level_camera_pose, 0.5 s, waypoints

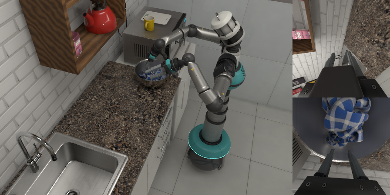R -2 1194 1538, -41 91 9, -23 0 -97, 44. L 21 949 1156, -87 48 6, 49 87 10, 40. Camera 2241, 0 70 72, 100 0 0
R499798635459591509477500403044 L505737539413548506549587510040

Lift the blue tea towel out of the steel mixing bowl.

R492817636458590510478500403044 L506736538411545507545589507040
